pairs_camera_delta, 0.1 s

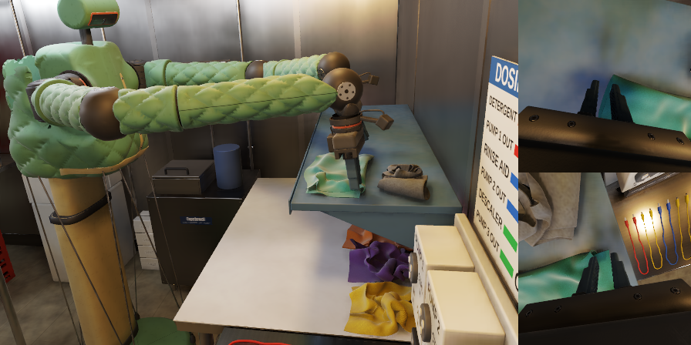R 215 20 944, 20 94 29, -36 35 -87, 21. L 299 -106 1204, 45 87 20, -28 35 -89, 19. Base. Camera 1646, -8 -94 -34

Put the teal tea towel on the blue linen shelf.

R: position x=-1 y=-5 z=+1 rotation rx=+3.1 ry=-0.3 rz=-1.4 grip=+8 | L: position x=-12 y=-19 z=+13 rotation rx=+0.6 ry=-0.9 rz=+2.3 grip=+7 | base forward=+0 left=+0 turn_left=+0.0
